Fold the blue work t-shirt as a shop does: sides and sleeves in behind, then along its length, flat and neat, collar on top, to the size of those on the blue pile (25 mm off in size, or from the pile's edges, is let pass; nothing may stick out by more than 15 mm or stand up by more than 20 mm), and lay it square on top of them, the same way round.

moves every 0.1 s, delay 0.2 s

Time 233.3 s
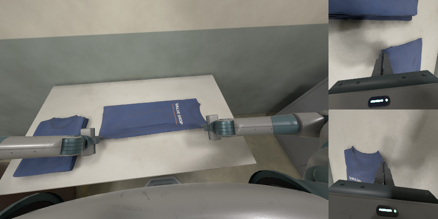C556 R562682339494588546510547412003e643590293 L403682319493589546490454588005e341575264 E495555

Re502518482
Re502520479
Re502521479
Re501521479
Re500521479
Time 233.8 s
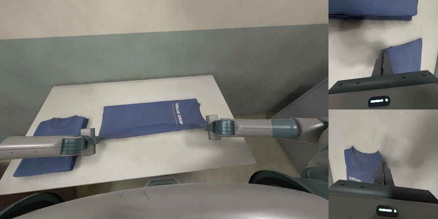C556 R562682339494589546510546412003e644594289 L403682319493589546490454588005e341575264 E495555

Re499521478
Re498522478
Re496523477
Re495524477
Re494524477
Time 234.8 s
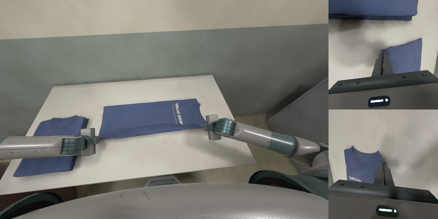C556 R562682339493589546510546412003e642611271 L403682319493589546490454588005e341575264 E495555

Re486526475
R501500497501500500500 L501500497501500500500
R501500495502500500500e494512483 L501500494502500500500
R502499493e494513480 L501500492
R502499492502500500500e490518473 L501499492503501500500
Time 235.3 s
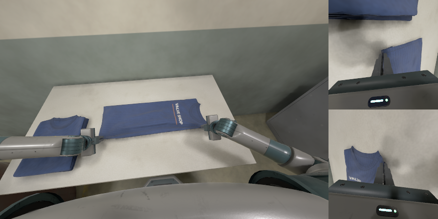C556 R562682339493588546510547412003e637621261 L403682319493588546490453588005e342575264 E495555

R502499492502500501500e485522468 L500500491
R503499493e484522467 L500500492502500501500
R503499494e487516476 L500500494
hold
L500499499501500500500
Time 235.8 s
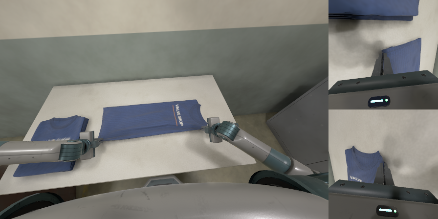C556 R562682337492587548510549413003e634627251 L403682316493587549490451587005e341576262 E495555

hold
L500499499
hold
hold
R500499499 L500498499
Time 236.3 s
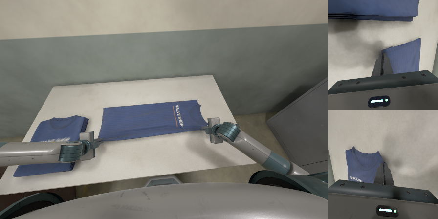C556 R563682336493587548510549413003e632629248 L403682316493587549490450586005e341576262 E495555

R499493499499500499500 L500492500497500500500
R499486499496501499500 L500485500495500500500
R499479499494500498500 L501478501493500499500
R500476500492500499500 L501476501492500499500
R501475500492500499500 L501475501492500499500
R501475501492500499500 L500475501492500499500e498478505
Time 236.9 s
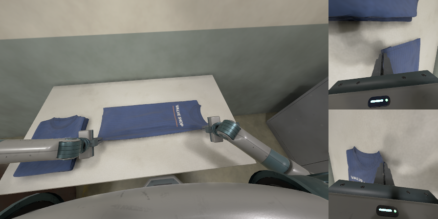C556 R562679336494589546510546412003e631629251 L403679316494589546490454588005e340574262 E495555

R501475501493500499500 L500474502493500499500
R500475502493500499500 L500474504494500499500
R500475503494500499500 L499475505494500500500
R499475505495500499500 L499475505495500500500
R499475505495500499500e498491529 L500475506495500500500
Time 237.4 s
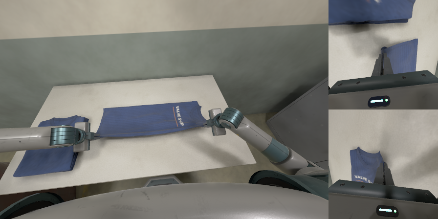C556 R562669336495593537511537408003e631627261 L403669317495593536489463592005e339565262 E495555

R499475505495500499500e502485533 L500475506495500499500
R500475505495500499500e507478535 L500475506495500499500
R500477505495500500500e509475533 L499477505496500499500
R501483503e507480524 L500483503497500500500
R501490501 L500490501
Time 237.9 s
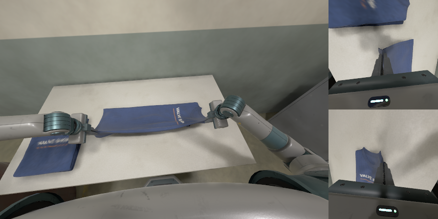C556 R562660339496595530511530405003e631623273 L403660320496595530489470595005e338559263 E495555

R501496499499500500500
hold
hold
hold
hold
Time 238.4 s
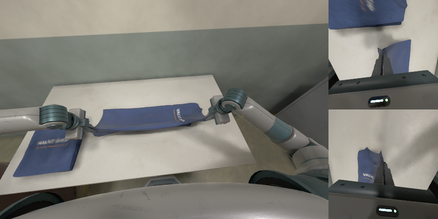C556 R562656340496596527511527404003e633618278 L403656320496596527489473596005e338557263 E495555

hold
R501499500
R500499501 L500499501 B499500500
R500499503 L500499503 B497500500
R500499506 L500499506 B494500500
R500499508 L500498509 B491500500
R500498511 L499498511 B489500500
R499498513 L499498514 B487500500
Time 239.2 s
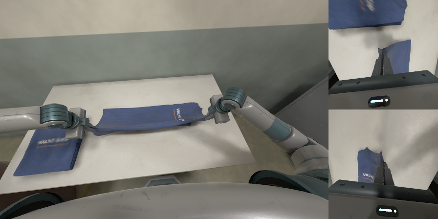C556 R562656341496596527511527404003e632618279 L403656322496596527489473596005e339557264 E495555

R499499516 L499499516 B486500500
R499499519 L499499518 B485500500
R499499520 L498499519 B484500500
R499499520 L498499520 B484500500
R498499519 L498498520 B484500500
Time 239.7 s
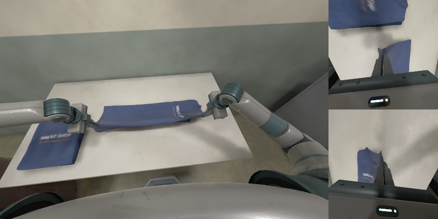C556 R561656347496596527511527404003e630618283 L402656328496596527489473596005e340556268 E495555

R499499518 L499499519e506497514 B485500500
R499499518 L499499518e505495513 B486500500
R499499516 L499499516 B488500500
R499500514 L499499514 B489500500
R499499512 L499499512 B491500500
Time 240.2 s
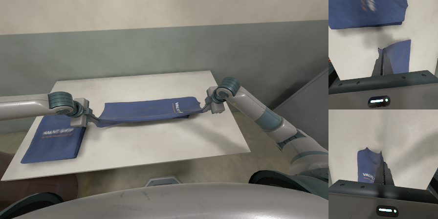C556 R561656355496596527511527404003e627618288 L401656336496596527489473596005e342556272 E495555

R500499509 L500498509 B494500500
R500499505 B496500500
R500499503 L500499503
hold
hold
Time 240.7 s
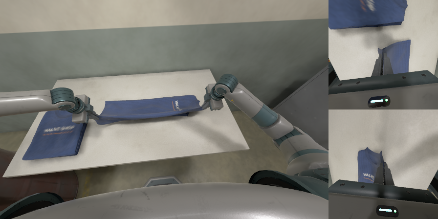C556 R560656359496596527511527404003e625618290 L401656340496596527489473596005e343555275 E495555

hold
hold
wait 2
R501504493 L501503493
R502508487501500500500 L502508488501500500500
R502512482502500500500 L503511482502500500500
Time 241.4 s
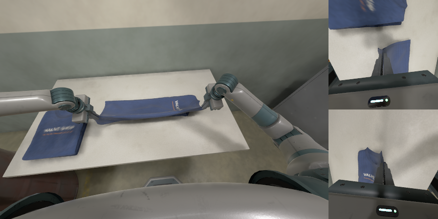C556 R560655359496596527511527404003e625618290 L401656340496596527489473596005e343555274 E495555

R503513480 L504512480
R503513480502500500500 L504513479502500500500
R503514480502500501500 L503513480502500500500
R503514480 L503514480
R503514480502500501500 L503513480502500500500
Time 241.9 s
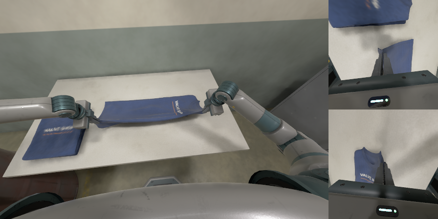C556 R561660354496596529511529405003e628619285 L402660335496596529489471595005e342558272 E495555

R502514480502500500500 L503514479502500500500
R502515480502500500500 L503514479
R503515480502500500500 L503515479502500500500
R503516480503500500500 L503516480503500501500
R503517481503500500500 L503516480
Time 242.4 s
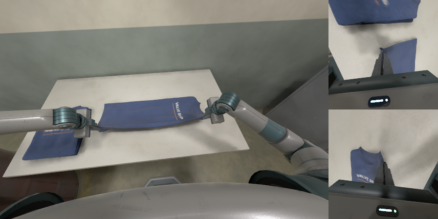C556 R562666346496595531511532406003e632620276 L403666327496595531489468594005e341562268 E495555

R502517481503500501500 L503517480503500501500
R503517481503500501500 L503517480503500500500
R503518481503500501500 L503517480504501500500
R503517481504500500500 L503516480504501500500e500511494
R502516481 L503515481
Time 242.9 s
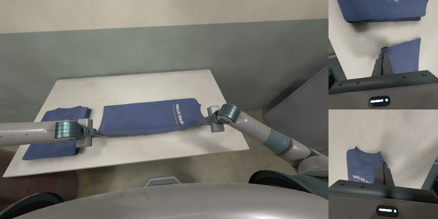C556 R563673339495594535511535407003e635621268 L404673320495594535489465593005e340567266 E495555

R502513482503500500500e504503478 L503514482503500501500
R502511484503500501500 L503511484
R502509485 L502509485503500500500
R503508486503500500500 L502507486503500500500
R503507486 L502507486
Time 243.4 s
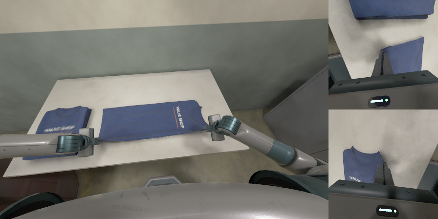C556 R563679333495592539510539409003e637621259 L405679313495592539490461592005e341572264 E495555

R502506487502500500500 L502506487502500500500
L501504490
R501502494
hold
hold
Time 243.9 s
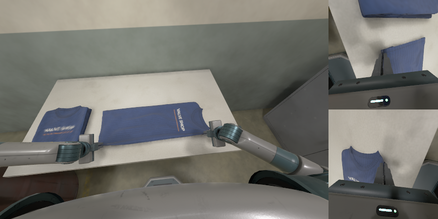C556 R564682328494591541510542410003e639621253 L406682308495591541490458590005e340575261 E495555

R500499499
hold
R500499499500500500512 L501499499501500501510
R500499498 L501499498
R501498496500500500518 L501498496500500500524
R501493492 L501493493499500500500
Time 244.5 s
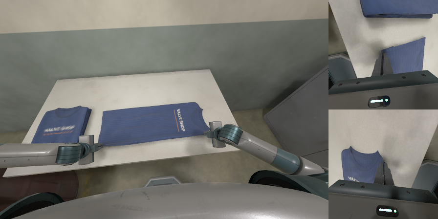C556 R564682327494591541510542410014e639621253 L406682308495591541490458590009e340575261 E495555

R502488489499500500511 L501488489498500500511
R502483489497500500500 L501482489497500500500
R502479491495500499508 L501479490495500499508
R502477493494500499500 L501477492494500499500
R501476494493500499506 L502476493493500499506
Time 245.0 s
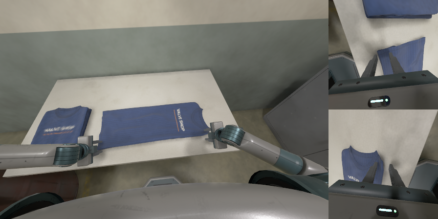C556 R564679325494591540510541409043e640619252 L406679305494591540490459591044e340574259 E495555

R501474497492500499500 L501473497492500499500
R500470500491500499500 L500470500491500499500
R500467503490500499500 L500467504490500499500e498475506
R499466504490500499500 L500466504490500499500
R499465504489499498500e493491541 L500466505490500499500
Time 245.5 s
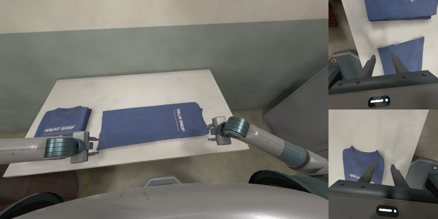C556 R565670323496595532511532406057e641617260 L406670303496595531489468594058e338567257 E495555

R499467504490499498500e496485542 L500467504490500499500
R500475503492500499500e498486533 L500476503492500499500
Re499490520 L500485501
R501494499498500500500
hold
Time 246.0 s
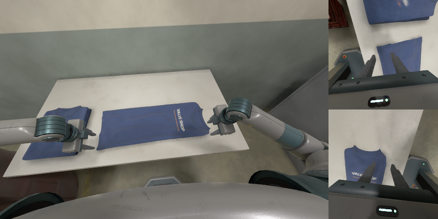C556 R564657325497598519512519403057e639613274 L406657305497598519489481598058e337559259 E495555

hold
hold
hold
hold
R500500500
hold
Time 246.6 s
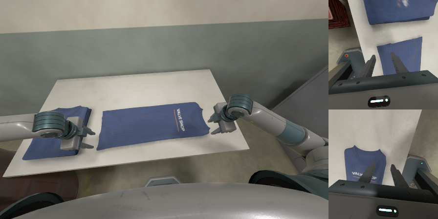C556 R565656325497598517512517402057e639612276 L406656305498599517489483598058e337558259 E495555

R500500500
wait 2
R495499501500497499500 L504499505500503500500
R490498502500494499500e494499514 L507498510500506500500
R484498503500491499500e493495522 L511498516499509500500
R482497504500489499500e493491526 L513498519499511500500
R479498504499487498500e490495527 L515498521498513501500
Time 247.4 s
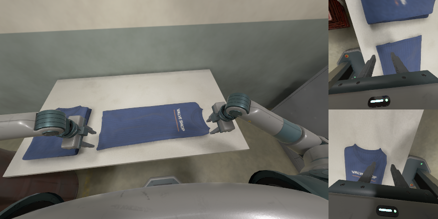C556 R563656326497599517515517403057e638612278 L407655307498599517492483598058e337558261 E495555

R477497504499485498500e487495529 L517497521498514501500
R474498504499484498500e484495531 L518497523498515501500
R473498504499483498500e482496531 L520498524498516500500
R471498504499483498500e482495532 L522498525498517500500
R470499504499482498500e480494532 L524499526498518500500
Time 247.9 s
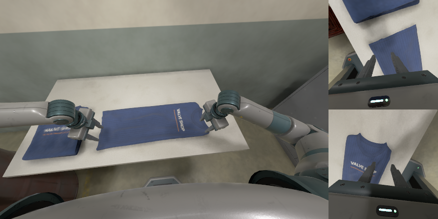C556 R554655328497599515534516407057e634610288 L413655316500599514510486598058e342556271 E495555

R468499504499481498500e478495532 L525499527498519501500
R467500504499480498500e476493533 L527499528498520501500
R466500504500480498500e475492534 L528500528498520501500
R466501503500479498503e473494532 L529500527498520500503
R465501502499479498500 L530501527498521500500
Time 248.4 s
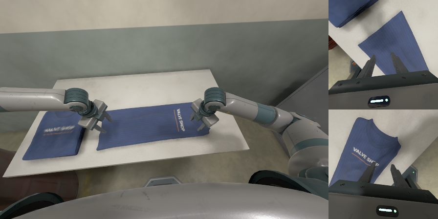C556 R542655329497599513556513418057e625608300 L422655326502599510535490593058e349554285 E495555

R464502502499479498500 L531501527498521500500
R464502503499478498500 L532502527498522501500
R463504502499478498500e467496526 L533503527498522501500
R464504503499478498500 L534504526498522501500
R464505502499478497500 L534504526498521501500
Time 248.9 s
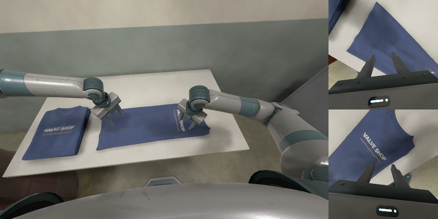C556 R528656331496599511578510438060e614607312 L434656337504600506560493580061e360553300 E495555

R464506501499478497500 L534505525498521500500e538500532
R464506501500478498500e474501516 L534505524498521500500e539502530
R464507500499478498500e465500517 L534506523498521500500
R465507501500479498500 L534507521498521501500
R466508500499479497500 L534508520498521501500
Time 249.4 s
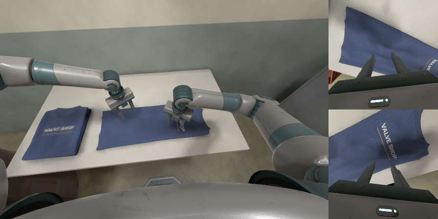C556 R513659331497600509593506464060e600606321 L447658348504600501581496559061e374553313 E495555

R467509500500480498500 L533509519498520501500
R468509499499480498500 L533509518498520500500
R469510499499481498500 L532509516498519500500
R471510499499481498500 L531510514498518500500
R473510499500483498500 L530511513498517501500e537510515
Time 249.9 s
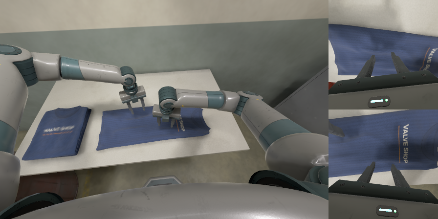C556 R500663332498600507600502491060e587606326 L460662356503600496594499534061e389556322 E495555

R474510499500486499500 L528511511499514501500
R476510498500490499500 L527511510500510501500
R478510498500494500500 L525511508500506500500
R479510498 L523511506
R482510498 L521511505
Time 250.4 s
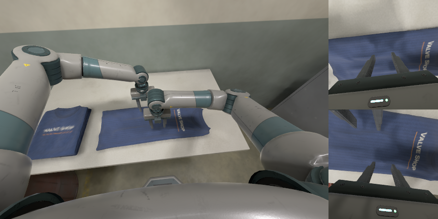C556 R489667332499600506599500511060e575605329 L471666361501600494599500515061e403560328 E495555

R484509498 L518510504
R490506498 L513507502
hold
hold
R499499499
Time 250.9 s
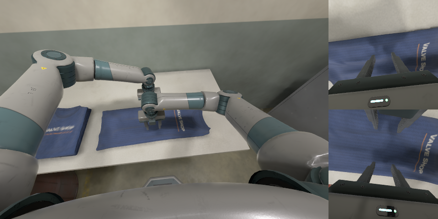C556 R483670331499600506599500513060e568607329 L479670363501600493599500513061e411564330 E495555

hold
hold
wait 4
R500509499 L499510500
R500520500 L499520500
R501527500 L499528500e509519499
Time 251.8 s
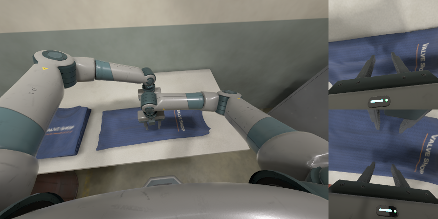C556 R483670331499600506599500513060e568607329 L479671363501600494599500513061e412565330 E495555

R501528501 L499528501
R500524500e500512491 L499524501
R501521499 L500520500
R500515499 L500515499
R500510499 L500510499
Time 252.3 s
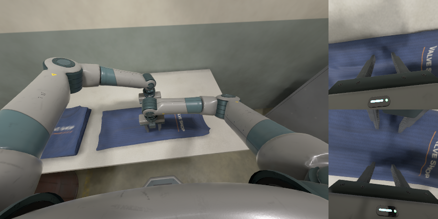C556 R483681332499600506599500513060e568611327 L478681364501600493599500513061e414571330 E495555

R500506499 L500506499
hold
hold
hold
R500500499500500500495 L500500499500500500495
hold
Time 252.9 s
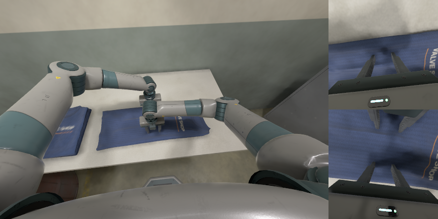C556 R483684332499600506599500513060e568613325 L478684364501600494599500513061e415574329 E495555

hold
hold
hold
hold
R500500500500500500495 L500500499500500500494
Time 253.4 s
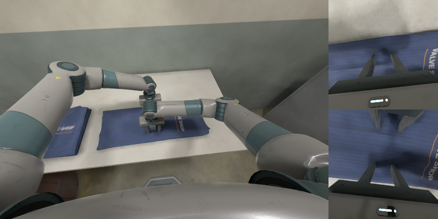C556 R483684332499600506599500513056e568613325 L478684364501600494599500513056e415574329 E495555

hold
hold
hold
R500500499500500500494 L500500498500500500496
hold
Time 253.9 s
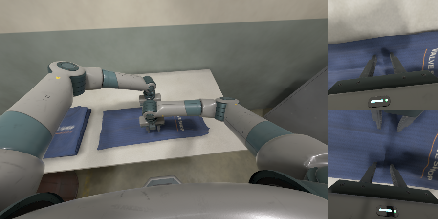C556 R483684332499600506599500513051e568613325 L478684364501600494599500513050e415574329 E495555

hold
hold
R500500499501500500496 L500500499500500500494
hold
hold
hold
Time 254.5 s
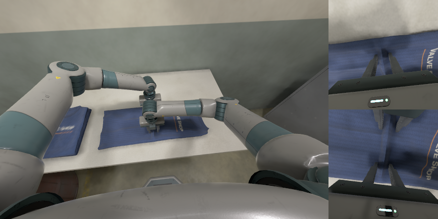C556 R483684332499600506599500513041e568613325 L478684364501600494599500513040e415574329 E495555

R501500499500500500494 L500500499500500500495
hold
R501500499500500500495 L500500499500500500495
hold
R500500499500500500495 L500500499500500500495
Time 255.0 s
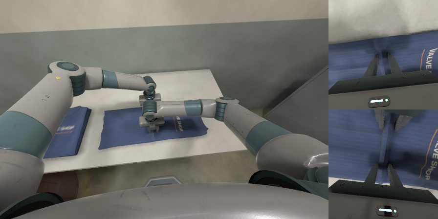C556 R483684332499600506599500513035e568613325 L478684364501600494599500513035e415574329 E495555

hold
R500500499500500500495 L500500498500500500494
hold
R500500499500500500494 L500500498500500500495
hold
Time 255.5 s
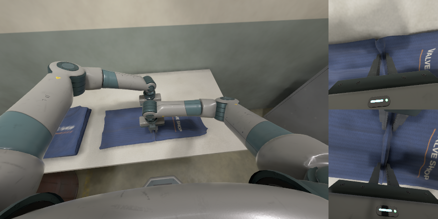C556 R483684332499600506599500513021e568613325 L478684364501600494599500513020e415574329 E495555

R500500499500500500492 L500500499500500500492
R500500500500500500492 L500500499500500500492
hold
hold
hold
hold
